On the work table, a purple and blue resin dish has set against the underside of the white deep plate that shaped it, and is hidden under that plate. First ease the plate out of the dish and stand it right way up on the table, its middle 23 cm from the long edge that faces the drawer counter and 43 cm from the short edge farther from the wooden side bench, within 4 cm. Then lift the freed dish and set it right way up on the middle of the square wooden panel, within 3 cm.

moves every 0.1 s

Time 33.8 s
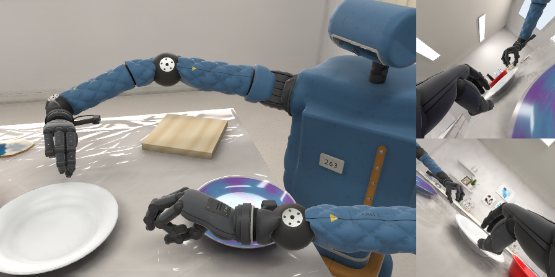C529 R423606410517568429527427437025t516526623i525568625m506568625r487540566e474573484 L481607364425566507563574478025t517474623i525433624m506433625r487459566e608588347

R506490495501502500500 L518489501501505498500
R507489493501502500500 L523487502501506498500
R507490491501502500500 L527487502500507497500
R508493489501502500500 L529487501500508496500
R509496488502503500500 L530487500500508496500
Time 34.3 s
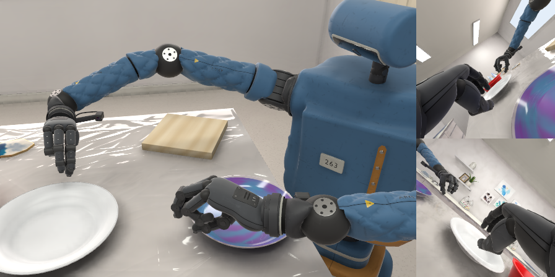C529 R426603405514570430524429434025t516526623i525568625m506568625r487540566e475567485 L494601364430570516564571470025t517474623i525433624m506433625r487459566e617574343

R510498485502504500500 L531490501500507496500
R512498482502504499500 L531493502500507496500
R513499477503505499500 L530496502500508497500
R513500473504506499500e505487485 L531498502500508497500
R514501470504506499500e506488484 L534499501500509496500e518490498
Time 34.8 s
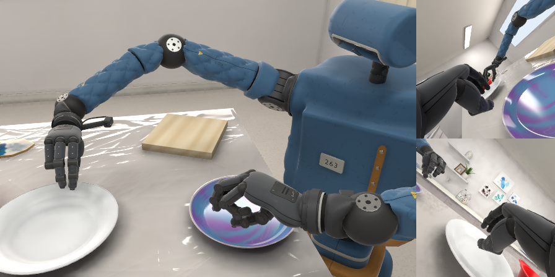C529 R431603392510574433516433428025t516526623i525568625m506568625r487540566e478560483 L511599365438574526563567461025t517474623i525433624m506433625r487459566e629564341

R514501470504506500500e505491484 L537500500501509495500
R513500471503506500500 L537501501501509495500
R513500472503506499500 L537501501500510496500
R513501474503506499500e501500488 L536502501500510496500
R512502478503505500500e499503490 L535503500500509495500
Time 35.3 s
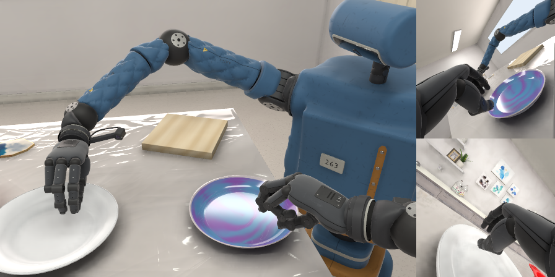C529 R437605376504578438507437422025t516526623i525568625m506568625r487540566e480556477 L531600365450579536561562450025t517474623i525433624m506433625r487459566e641559340

R510503485502503500500e500502490 L530503500500508496500
R509502489501502500500e499504493 L524502500500506497500
R507504494e497507497 L519502500500505498500
R505506498e496509499 L513503500500503498500
R504507499e497508497 L506505501500502499500
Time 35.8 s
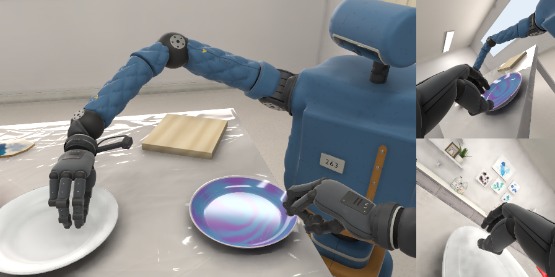C529 R441608372502579439505439421025t516526623i525568625m506568625r487540566e479558476 L542603365457581540559559445025t517474623i525433624m506433625r487459566e647557340

R504509499 L502508502
R505509500 L499511503
R505509500 L498512504
R504506501 L499510504
R503504501 L499507504
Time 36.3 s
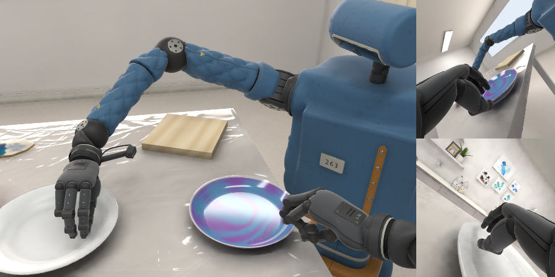C529 R442614371502579439505439421025t516526623i525568625m506568625r487540566e478561477 L541609367457581541559559444025t517474623i525433624m506433625r487459566e646560338

hold
hold
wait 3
R501499501
hold
hold
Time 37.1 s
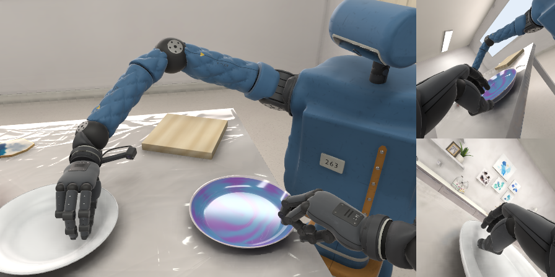C529 R442614371502579439505439421025t516526623i525568625m506568625r487540566e478561477 L541609367457581541559559444025t517474623i525433624m506433625r487459566e645561338

hold
R502498500
R504498500
R507498500
R508497500
R508497500
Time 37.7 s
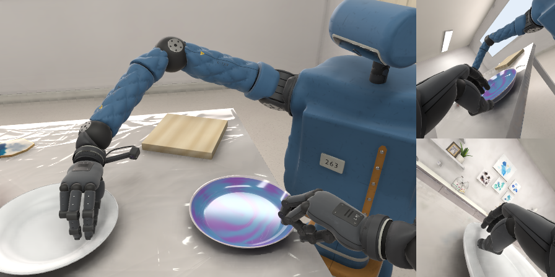C529 R444614371502579439505439421025t516526623i525568625m506568625r487540566e478561477 L541609367457581541559559444025t517474623i525433624m506433625r487459566e645561338

R510498500
R511499499
R512499498
R514498498
R515498498t501500501
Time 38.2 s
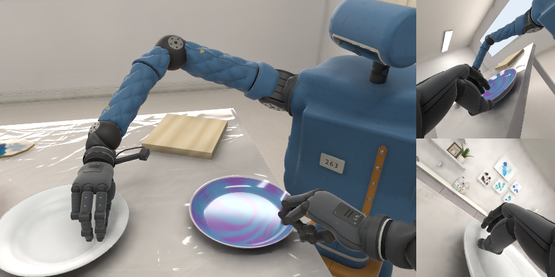C529 R450614370502579439505439421025t516526623i525568625m506568625r487540566e478560480 L541609367457581541559559444025t517474623i525433624m506433625r487459566e645561338

R515498499
R514498500
R513497500
R512497499t500499500
R512498498
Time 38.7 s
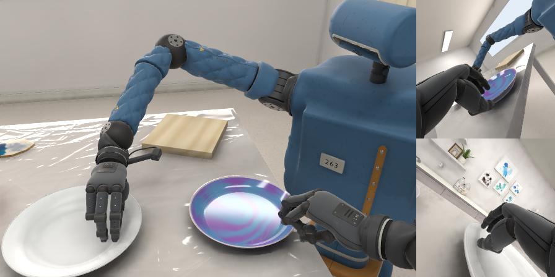C529 R457614369502579439505439421025t517526624i525568625m506568625r487540566e478560482 L541609367457581541559559444025t517474623i525433624m506433625r487459566e645561338

R511498498
R510499499
R509499500
R507499500
R504499500
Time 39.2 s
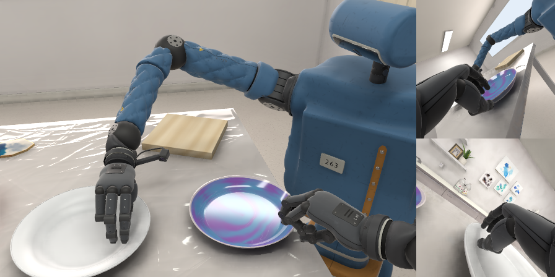C529 R461614368502579439505439421025t517526624i525568625m506568625r487540566e477562484 L541609367457581541559559444025t517474623i525433624m506433625r487459566e645561338

hold
hold
R501495501
R501490501
R501484500
R500482500
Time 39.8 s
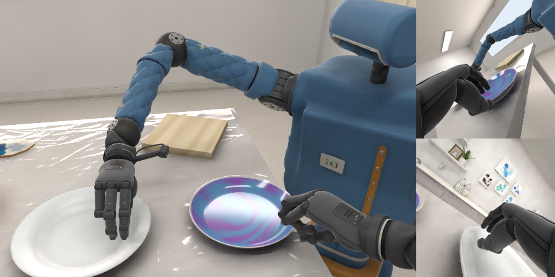C529 R461610368502579439505439421025t517526624i525568625m506568625r487540566e478559484 L541609367457581541559559444025t517474623i525433624m506433625r487459566e645561338

R499483501
R499485502
R503488504500498500500
R508490508500496500500
R513493514500494500500
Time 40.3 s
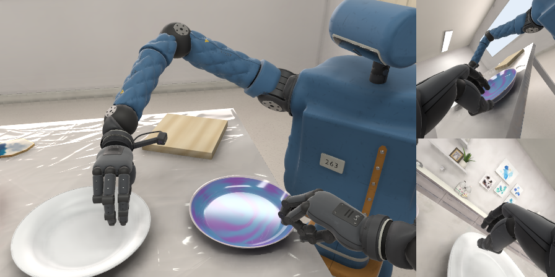C529 R462604370504579439507439421025t517526624i525568625m506568625r487540566e481553484 L541609367457581541559559444025t517474623i525433624m506433625r487459566e645561338

R517494520500491500500
R521494525501488500500
R524494528501487500500
R525495529501487500500
R523496529501487500500
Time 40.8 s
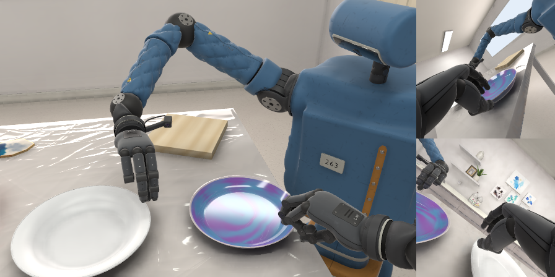C529 R473601383517579442524439424025t517526624i525568625m506568625r487540566e484548493 L541609367457581541559559444025t517474623i525433624m506433625r487459566e645561338

R521497527501487500500
R520497526501488500500
R519498527501487500500
R519499528501486500500
R521500529501486500500
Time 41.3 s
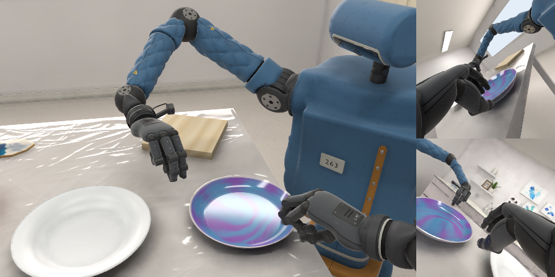C529 R483601397529580447540440431025t517526624i525568625m506568625r487540566e486547501 L541609367457581541559559444025t517474623i525433624m506433625r487459566e645561338

R521501530501487500500e504497508
R520502527501488500500e503497505
R518502521501489501500
R514502515501492500500
R509503511500495500500
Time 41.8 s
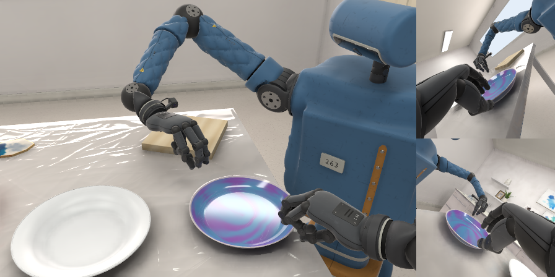C529 R494602411540581456555441441025t517526624i525568625m506568625r487540566e488546506 L541609367457581541559559444025t517474623i525433624m506433625r487459566e645561338

R506505505500497500500
R505508500
R505511497
R505512497
R505510497
